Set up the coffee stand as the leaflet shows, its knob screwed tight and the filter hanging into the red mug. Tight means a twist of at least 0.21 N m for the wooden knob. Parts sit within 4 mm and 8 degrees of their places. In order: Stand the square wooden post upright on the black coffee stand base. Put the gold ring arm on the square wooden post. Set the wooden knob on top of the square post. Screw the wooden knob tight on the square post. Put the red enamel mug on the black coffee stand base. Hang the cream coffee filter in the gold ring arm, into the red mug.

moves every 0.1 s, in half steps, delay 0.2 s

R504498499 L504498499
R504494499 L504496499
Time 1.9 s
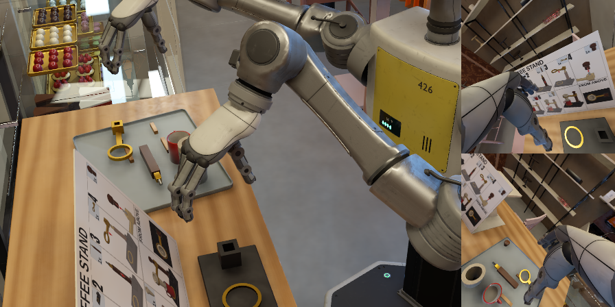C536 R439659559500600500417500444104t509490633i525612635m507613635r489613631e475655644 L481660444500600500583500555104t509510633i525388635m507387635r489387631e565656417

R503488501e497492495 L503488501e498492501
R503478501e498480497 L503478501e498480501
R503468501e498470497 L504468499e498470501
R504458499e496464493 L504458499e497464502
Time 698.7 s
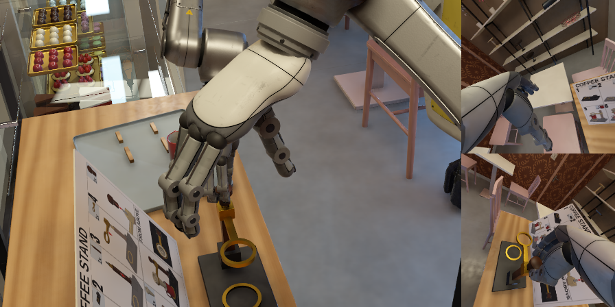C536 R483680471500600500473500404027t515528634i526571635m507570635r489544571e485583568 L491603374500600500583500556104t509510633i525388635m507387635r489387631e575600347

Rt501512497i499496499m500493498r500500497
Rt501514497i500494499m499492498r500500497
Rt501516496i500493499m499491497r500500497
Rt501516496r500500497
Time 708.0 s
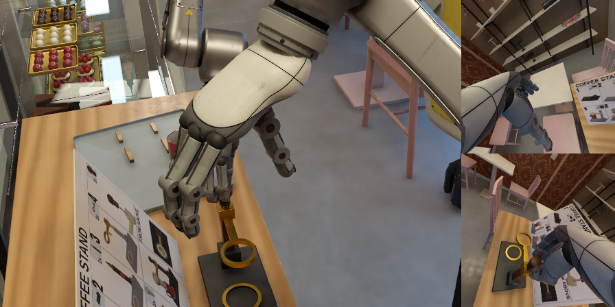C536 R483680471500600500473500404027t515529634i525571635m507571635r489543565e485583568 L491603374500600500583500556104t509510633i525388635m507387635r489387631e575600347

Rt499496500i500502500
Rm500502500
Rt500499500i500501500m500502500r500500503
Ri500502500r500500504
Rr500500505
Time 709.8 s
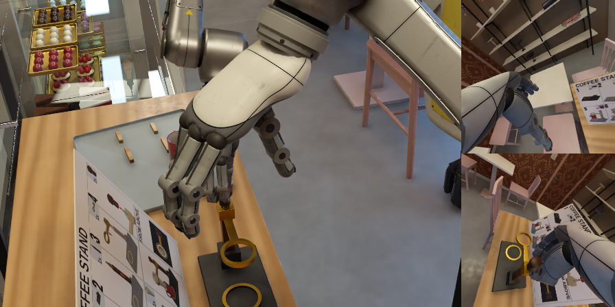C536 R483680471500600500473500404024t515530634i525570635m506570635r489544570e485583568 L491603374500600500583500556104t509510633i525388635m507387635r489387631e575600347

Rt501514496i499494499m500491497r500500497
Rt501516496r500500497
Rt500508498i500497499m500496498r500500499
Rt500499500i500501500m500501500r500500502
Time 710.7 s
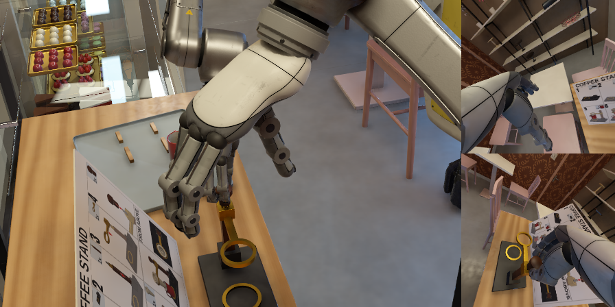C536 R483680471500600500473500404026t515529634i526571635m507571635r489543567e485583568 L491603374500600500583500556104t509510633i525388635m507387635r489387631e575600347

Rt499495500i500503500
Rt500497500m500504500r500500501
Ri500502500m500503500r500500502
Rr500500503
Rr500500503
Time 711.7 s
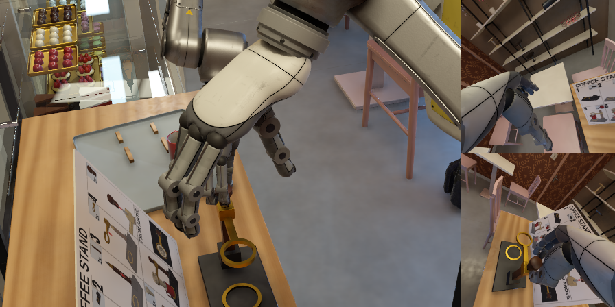C536 R483680471500600500473500404035t514525634i526576635m507576636r489543571e485583568 L491603374500600500583500556104t509510633i525388635m507387635r489387631e575600347

Rt501506500i500494500m500495500
Rt501507498i500496499m500497499r500500499
Rt501515496i499493498m500494497r500500497
Rt502522493i499491497m500491496
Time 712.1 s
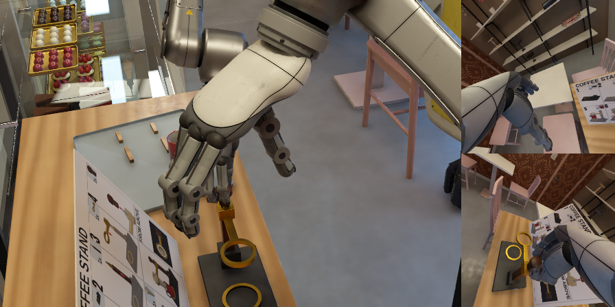C536 R483680471500600500473500404025t515529635i526571636m507571636r489543571e485583568 L491603375500600500583500556104t509510633i525388635m507387635r489387631e575600347

Rt502519494i499492498r500500497
Rt502519494i499491498r500500497
Rt501519495r500500497
Rt501518495r500500497
Rt501517495i498493498r500501497
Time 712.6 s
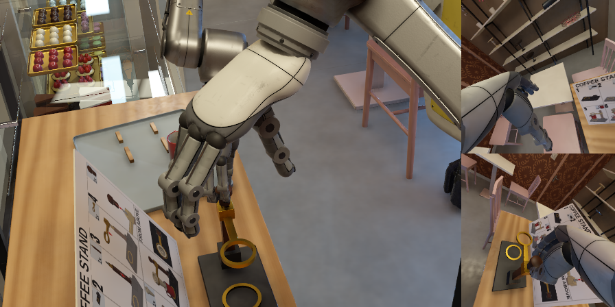C536 R483680471500600500473500404022t515532634i526569635m507570635r489543567e485583568 L491603375500600500583500556104t509510633i525388635m507387635r489387631e575600347

Rt501515496i499494498m500493498r500501497
Rt500508498i499497499m500497499r500500499
Rt500501500i501500500m500500499r500499502
Rt500499500m500501500
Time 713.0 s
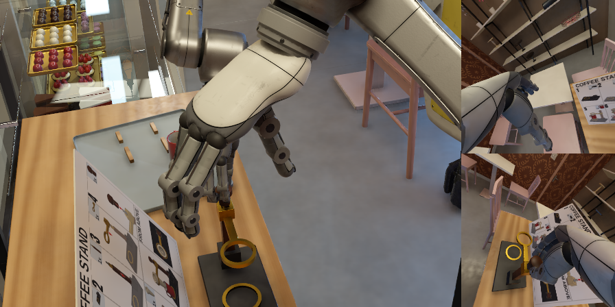C536 R483680471500600500473500404022t515531634i526569635m507570635r489544563e485583568 L491603375500600500583500556104t509510633i525388635m507387635r489387631e575600347

Ri500501500
Rm500501500
Rt500500499i500502500m500501500
Rt499496500i500505500m500505500
Rt499494499i500505500m500506500r500500503
Rt499496500i500504500m500504500r500500504
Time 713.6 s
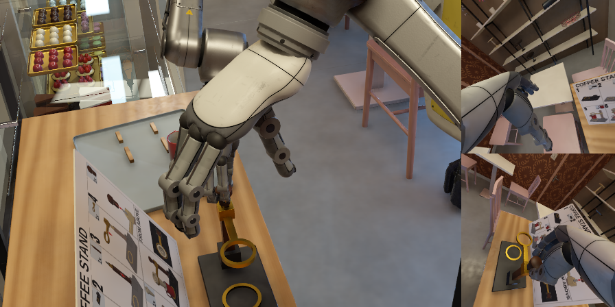C536 R483680471500600500473500404027t515529634i526571635m507572635r489543565e485583568 L491603374500600500583500556104t509510633i525388635m507387635r489387631e575600347

Rr500500505
hold
Rt500501500
hold
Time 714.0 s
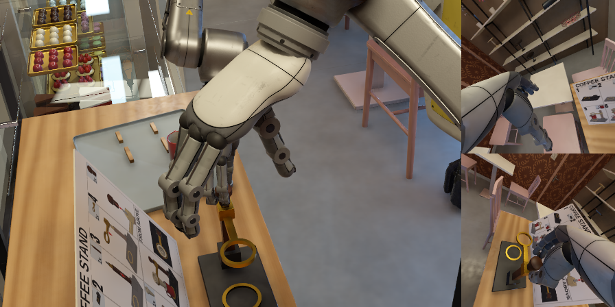C536 R483680471500600500473500404037t514524634i526576635m507577635r489543570e485583568 L491603374500600500583500556104t509510633i525388635m507387635r489387631e575600347

Rr500500501
Rt501503500i500497500m500497500
Rt501505500i500495500m500496500
Rm500496500
Rt501504500i499495500m500496500
Rt500501500m500496500
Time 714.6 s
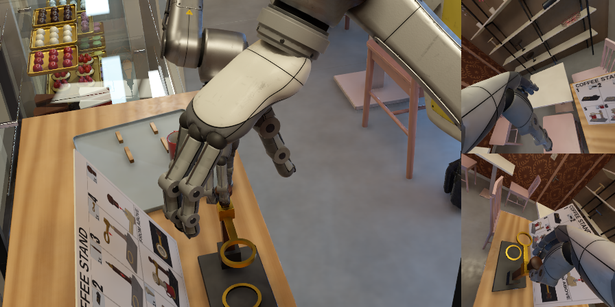C536 R483680471500600500473500404028t515528634i526572635m507573635r489543571e485583568 L491603374500600500583500556104t509510633i525388635m507387635r489387631e575600347

Rt500504499i499498499m500499499r500500499
Rt501513496i499495498m500496498r500500497
Rt502522493i499491497m499492496
Rt502522493i499490497m499491497r500500497
Rt502521494i499489497m499490497r500500497
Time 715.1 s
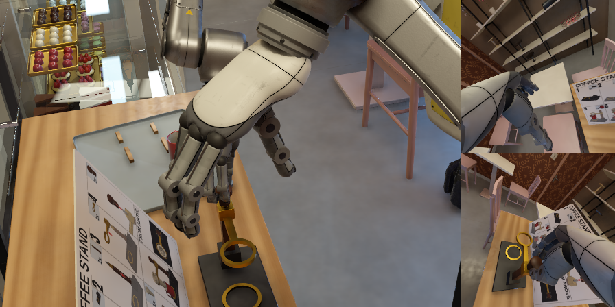C536 R483680471500600500473500404023t515531633i525570635m507571634r489543570e485583568 L491603375500600500583500556104t509510633i525388635m507387635r489387631e575600347

Rt501521494r500500497
Rt501521493i498489497m500491497r500500497
Rt501521493r500501497
Rt500511497i499495498m500496498r500500499
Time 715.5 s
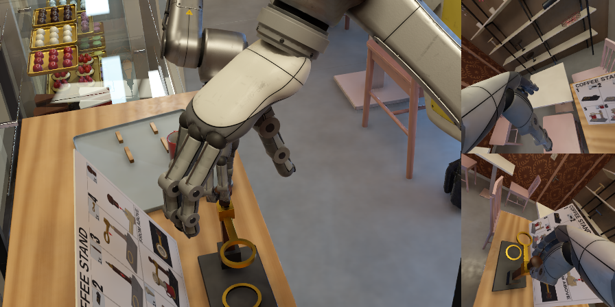C536 R483680471500600500473500404021t516532634i526569635m506569634r489543566e485583568 L491603375500600500583500556104t509510633i525388635m507387635r489387631e575600347

Rt500501500i501500500m499500500r500500502
Rt500499500i500501500m500501500
Ri500501500
Rt500500499i500501500m500501500
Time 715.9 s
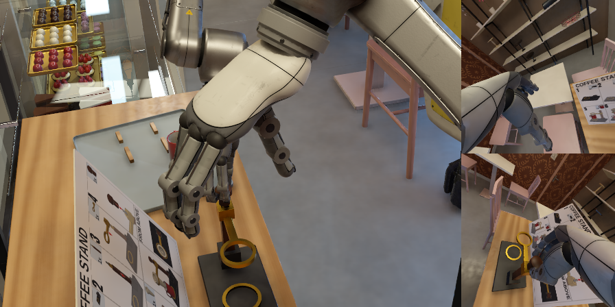C536 R483680471500600500473500404024t515530634i526570635m506570635r489543565e485583568 L491603375500600500583500556104t509510633i525388635m507387635r489387631e575600347

Rt500500499i500501500m500501500
Rt499497500i500504500m500505500
Rt499496500m500504500
hold
Ri500502500r500500502
Ri500502500m501501500r500500503
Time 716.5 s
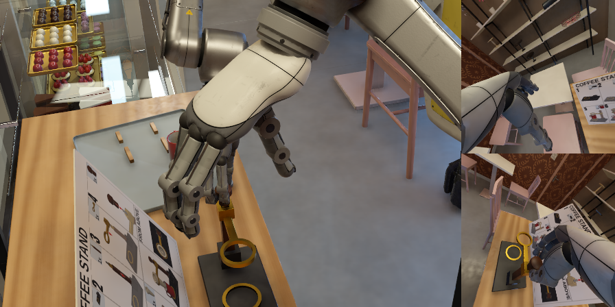C536 R483680471500600500473500404034t514525634i526574635m506575635r489543567e485583568 L491603374500600500583500556104t509510633i525388635m507387635r489387631e575600347

Rr500500504
Rt500500501
Rm500501501
Rt500502501i500498501m500498501r500500501
Rt501505500i500496500m500496500
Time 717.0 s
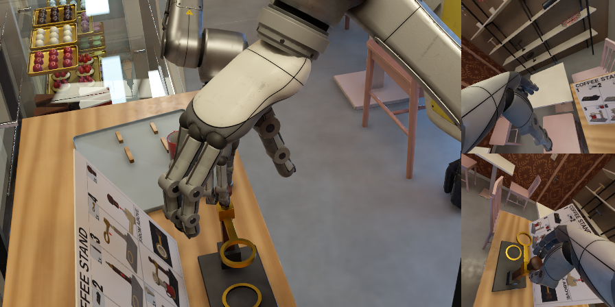C536 R483680471500600500473500404035t514525634i526576635m507576635r489543571e485583568 L491603374500600500583500556104t509510633i525388635m507387635r489387631e575600347

Rt501506500i500495500m500495500
Rt501506500i500494500m500495500
Rt500503499i500499500m500499500
Rt501510497i499496499m500496498r500500498
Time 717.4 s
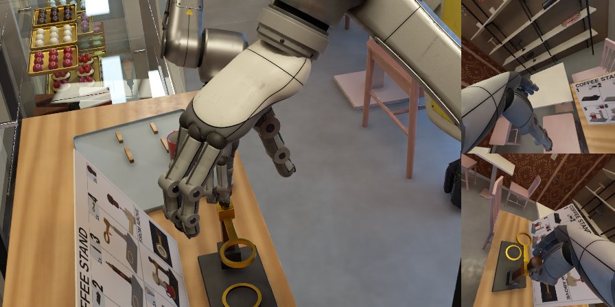C536 R483680471500600500473500404026t515530635i526571635m507572635r489543571e485583568 L491603375500600500583500556104t509510633i525388635m507387635r489387631e575600347

Rt502518494i499493497m500493496r500500497
Rt502521493i498491497m500491496r500500497
Rt502521493m500491496r500500497
Rt502522493i498490497m499490496r500500497
Rt502522493r500500497
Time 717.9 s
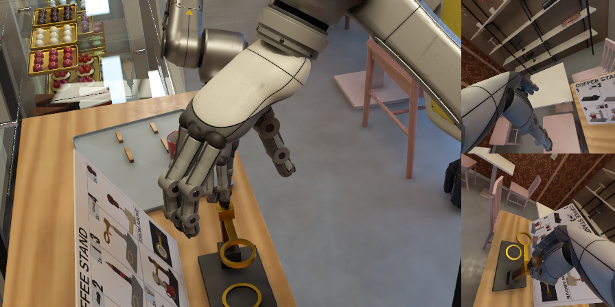C536 R483680471500600500473500404022t516532633i525570635m507570634r489543568e485583568 L491603375500600500583500556104t509510633i525388635m507387635r489387631e575600347

Rt501522493i499490497r500500497
Rt501522493r500501497
Rt501511497i499495499m500495499r500500499
Rt500499500i499500500m501500500r500500502
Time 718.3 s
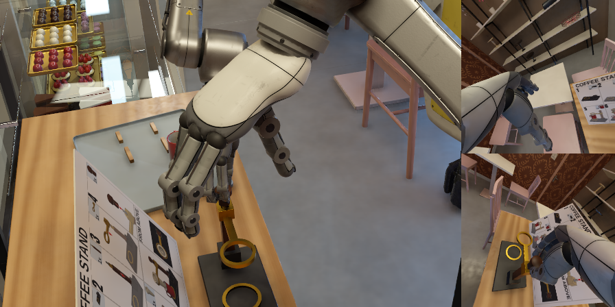C536 R483680471500600500473500404022t516532634i525570635m506570634r489544564e485583568 L491603375500600500583500556104t509510633i525388635m507387635r489387631e575600347

Ri500501500m500501500
hold
Rt500500499i500501500m500501500
Ri500502500m500501500
Rt500497500i500504500m500504500
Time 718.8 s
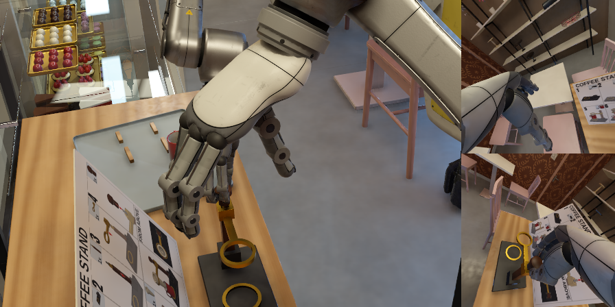C536 R483680471500600500473500404027t515529633i525571635m506572635r489544566e485583568 L491603374500600500583500556104t509510633i525388635m507387635r489387631e576600347

Ri500502500
Ri500501500m500502500
Rt500498500i500501500m500501500r500500502
Ri500502500r500500504
Rt500498500r500500504
Rm501501501r500500503
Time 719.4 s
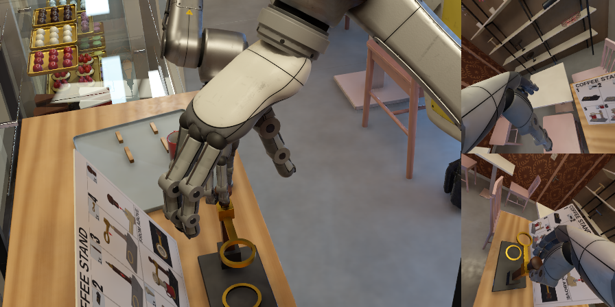C536 R483680471500600500473500404033t515526634i525574635m506575635r489544567e485583568 L491603374500600500583500556104t509510633i525388635m507387635r489387631e575600347

Ri500501501
Rt500503501i500498501m500498501r500500501
Rt501504501i500496501m500495500
Ri500494500m500494500
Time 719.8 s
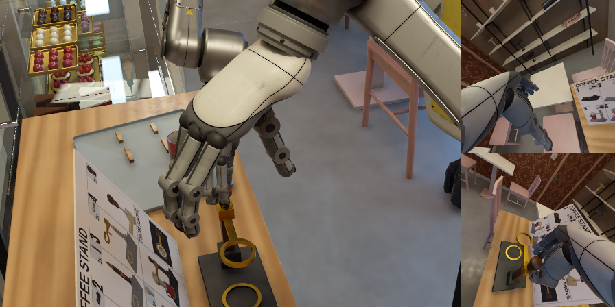C536 R483680471500600500473500404035t514525634i525576636m507576636r489544571e485583568 L491603374500600500583500556104t509510633i525388635m507387635r489387631e575600347

Rt501505500i500494500m500495500
Rt501507499i500496499m500497499
Rt501515496i499493498m500494497r500500497
Rt501515496m500493497
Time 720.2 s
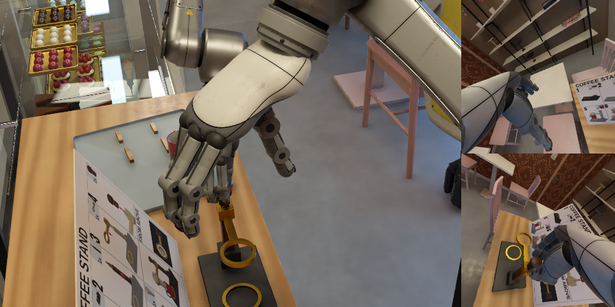C536 R483680471500600500473500404025t515529635i525570636m507571636r489544571e485583568 L491603374500600500583500556104t509510633i525388635m507387635r489387631e575600347

Rt501513496i499493498r500500497
Rt501512497r500500497
Rt501511497i500494498r500500497
Rt501511497r500500497
Rt500506499i500497499m500497499r500500499
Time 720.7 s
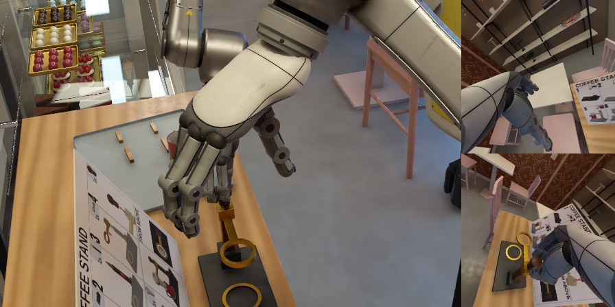C536 R483680471500600500473500404023t515531634i525569635m507570635r489544567e485583568 L491603375500600500583500556104t509510633i525388635m507387635r489387631e575600347

Rt500501500i499500500m500501500r500500502
Rt500499500i499501500
Ri499501500m500501500
Ri500501500m500501500
Rt500499500i500502500m500501500
Rt499496500i500505500m500505500
Rt499495500i500506500r500500502
Rt499497500r500500503
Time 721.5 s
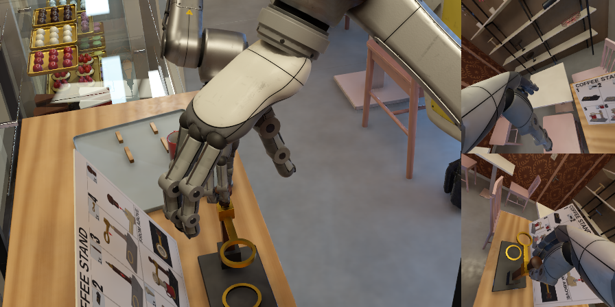C536 R483680471500600500473500404028t515528634i525571635m507572635r489544567e485583568 L491603374500600500583500556104t509510633i525388635m507387635r489387631e575600347

Rr500500503
Rr500500502
hold
Rr500500501
hold
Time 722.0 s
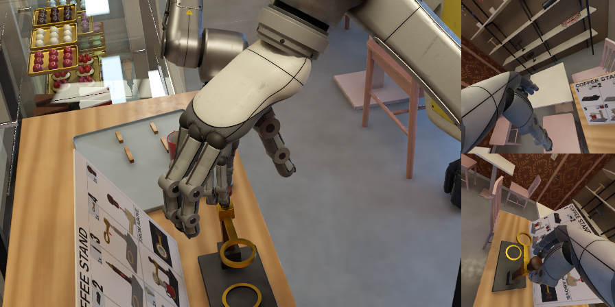C536 R483680471500600500473500404036t514525634i525577635m507577635r489544571e485583568 L491603374500600500583500556104t509510633i525388635m507387635r489387631e575600347

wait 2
Rt501505500i500497500m500496500
Rt501506500i500495500m500495500
Rt501506500m500495500
Rt501504500i500495500m500495500
Rt500503499i500499500m500499500
Rt501511497i500496499m499495498r500500498
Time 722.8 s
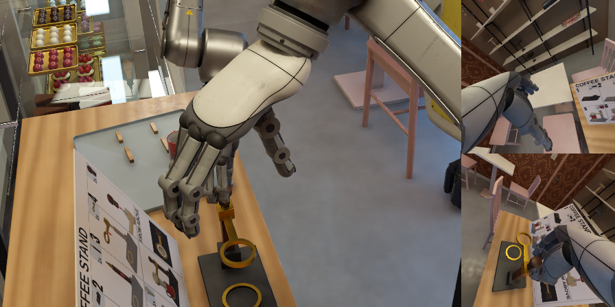C536 R483680471500600500473500404027t515529635i525572635m507572635r489544571e485583568 L491603375500600500583500556104t509510633i525388635m507387635r489387631e575600347

Rt502520494i499493498m499492496r500500497
Rt502521493i499492497m499491496r500500497
Rt501515496i499494498m500493497r500500497
Rt501514496m500493498r500500497
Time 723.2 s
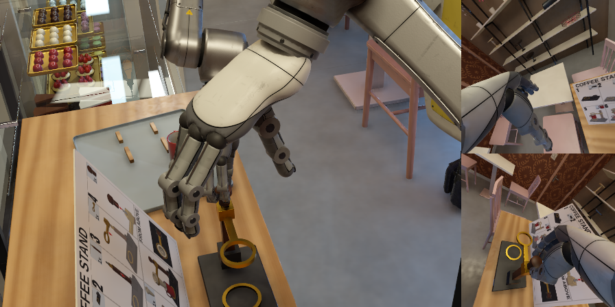C536 R483680471500600500473500404022t516532634i525570635m506570635r489544569e485583568 L491603375500600500583500556104t509510633i525388635m507387635r489387631e575600347

Rt501514496r500500497
Rt501515496r500500497
Rt501514496r500501497
Rt500507498i500497499m500496499r500500499
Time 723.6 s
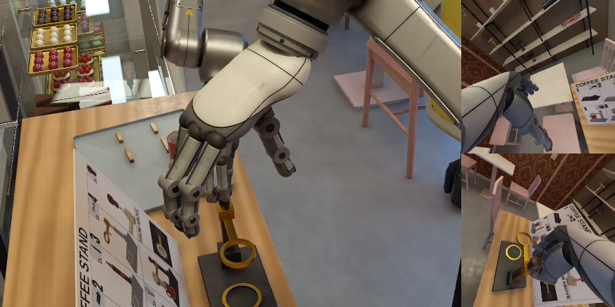C536 R483680471500600500473500404022t516532634i525570635m506570635r489544565e485583568 L491603375500600500583500556104t509510633i525388635m507387635r489387631e575600347

Rt500500499i500500501m500499500r500500502
Rt500499500i500501500m500501500
hold
Ri500502500m500502500
Rt500500499i500502500m500502500
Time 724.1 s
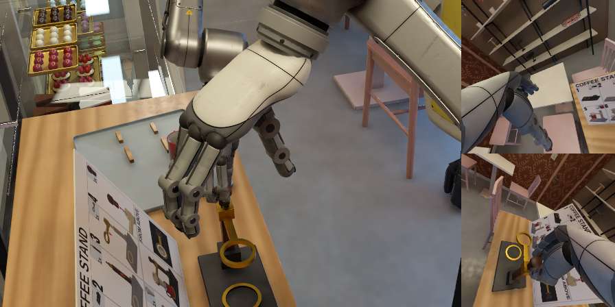C536 R483680471500600500473500404025t515529634i526570635m506571635r489544566e485583568 L491603374500600500583500556104t509510633i525388635m507387635r489387631e576600347

Rt500497500i500504500m500504500
Rt499496500
Ri500501500
Ri500501500m500501500r500499502
Ri500501500m500501500r500499504
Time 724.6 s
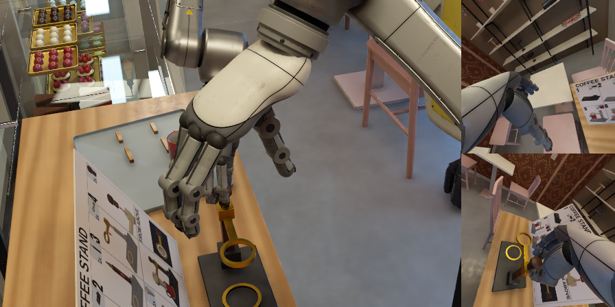C536 R483680471500600500473500404032t515527634i526574635m506575635r489544566e485583568 L491603374500600500583500556104t509510633i525388635m507387635r489387631e575600347

Ri500502500r500500504
Rr500500503
hold
Rt500503500i500498500m500496500r500500501
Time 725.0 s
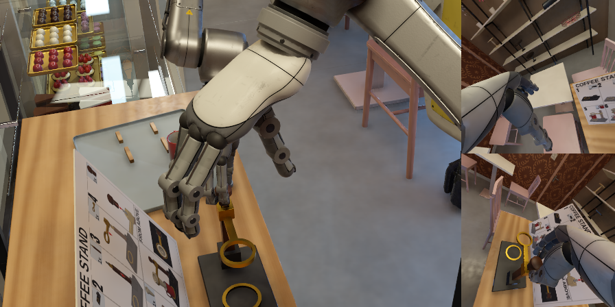C536 R483680471500600500473500404035t514525634i526576635m506576635r489543570e485583568 L491603375500600500583500556104t509510633i525388635m507387635r489387631e575600347

Rt501505500i500497500m500495500
Rm500495500
Rt501504500i500497500m500495500
Rt500499500i500497500
Ri500497501m501500500
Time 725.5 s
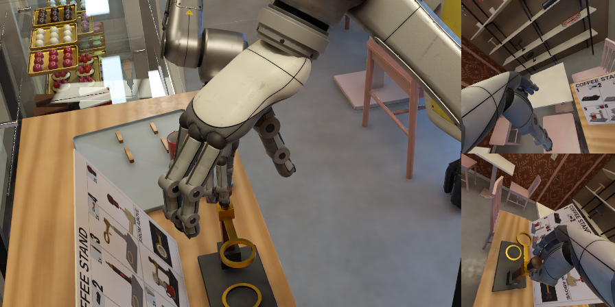C536 R483680471500600500473500404027t515529634i526573635m506572635r489543571e485583568 L491603375500600500583500556104t509510633i525388635m507387635r489387631e575600347

Ri500497501
Rt501508499i500499500m500496499
Rt501513497i499497498m499493497r500500497
Rt501512498m499493498
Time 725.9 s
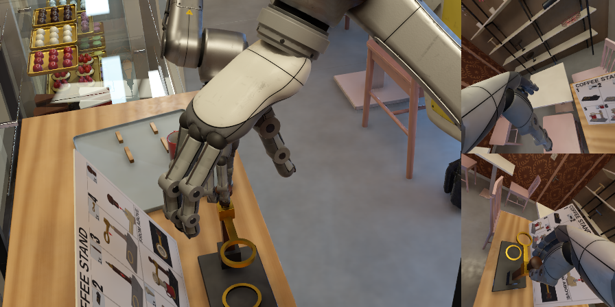C536 R483680471500600500473500404027t515528634i526570636m507571636r489543571e485583568 L491603374500600500583500556104t509510633i525388635m507387635r489387631e575600347

Rt501512497i499496499m500493498r500500497
Rt500506499i500498500m500497499r500501500
Rt500499500i500500501m501500500r500500502
Ri500501500m500501500
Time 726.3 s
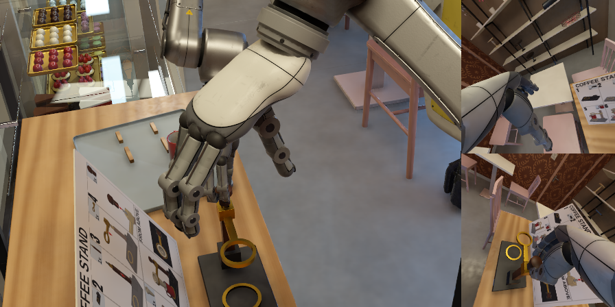C536 R483680471500600500473500404025t515529634i525570636m507570636r489544569e485583568 L491603375500600500583500556104t509510633i525388635m507387635r489387631e575600347

Rt500499500i500501500m500501500
Rt500499500i500502500m500501500
Rt500499500m500502500
Rt499496500i500504500m500504500
hold
Ri500503500m500504500
Rt500499500i500502500r500500501
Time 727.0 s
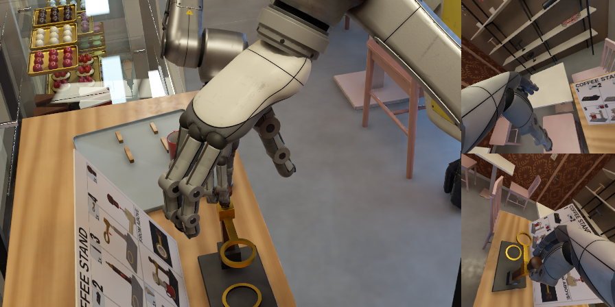C536 R483680471500600500473500404033t514526634i525574635m507574636r489543570e485583568 L491603374500600500583500556104t509510633i525388635m507387635r489387631e575600347

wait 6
Rt501504500i500497500m500496500
Rt501506500i500495500m500494500
hold
Rt501504500i500495500m500495500
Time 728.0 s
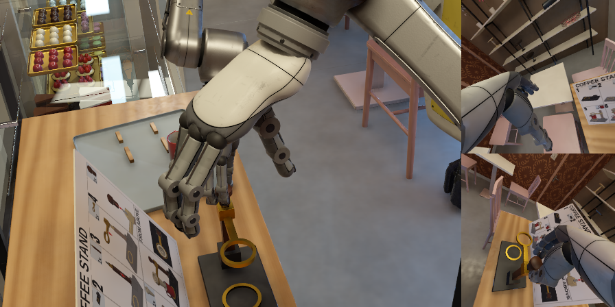C536 R483680471500600500473500404032t515527634i525575635m507575636r489543571e485583568 L491603374500600500583500556104t509510633i525388635m507387635r489387631e575600347

Rt500503499i500499500m500498499
Rt501512497i500496499m500495498r500500498
Rt502520494i499493498m499491496r500500497
Rt502521493i499492497m499491496r500500497
Rt502521493i499490497m499489496r500500497
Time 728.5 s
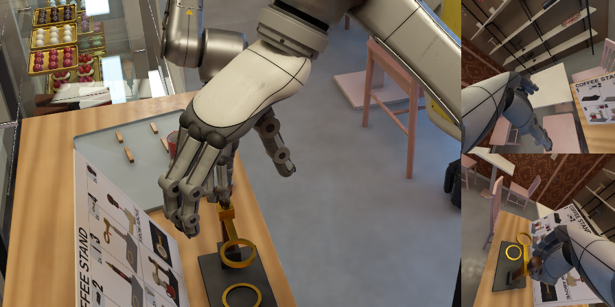C536 R483680471500600500473500404023t515531634i525570635m507570635r489543570e485583568 L491603375500600500583500556104t509510633i525388635m507387635r489387631e575600347

Rt501520494r500500497
Rt501513497i499493499m500492498r500500497
Rt501513497i499494499m500493498r500501497
Rt500513497r500501497
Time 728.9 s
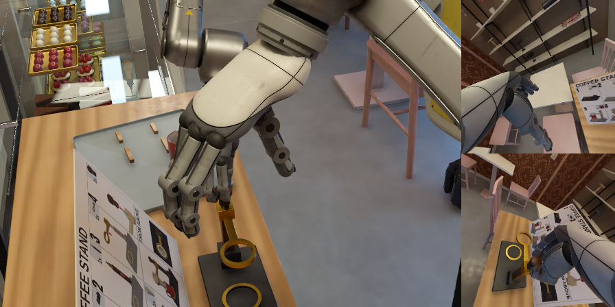C536 R483680471500600500473500404021t516532634i526569635m506569635r489544566e485583568 L491603375500600500583500556104t509510633i525388635m507387635r489387631e575600347

Rt500507498i499497499m500497499r500500499
Rt500501500i500500499m500500499r500499502
Rt500500499i500501500m500501500
hold
Rt500500499i500501500m500501500
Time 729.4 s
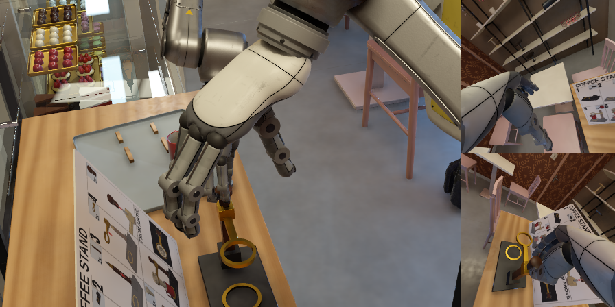C536 R483680471500600500473500404024t515530634i526570635m506570635r489544564e485583568 L491603374500600500583500556104t509510633i525388635m507387635r489387631e575600347

Rt500499500i500502500m500501500
Rt499496500i500505500m500506500
Rt499495500i500505500r500500503
Rt499496500r500500504
Rt500499500i500502500r500500504
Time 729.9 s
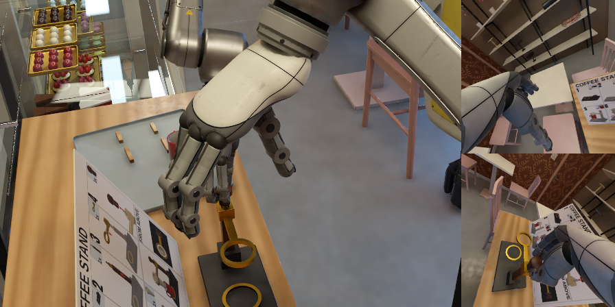C536 R483680471500600500473500404031t515527634i526574635m506574635r489543565e485583568 L491603374500600500583500556104t509510633i525388635m507387635r489387631e575600347

Rm501500500r500500503
hold
hold
Rr500500501
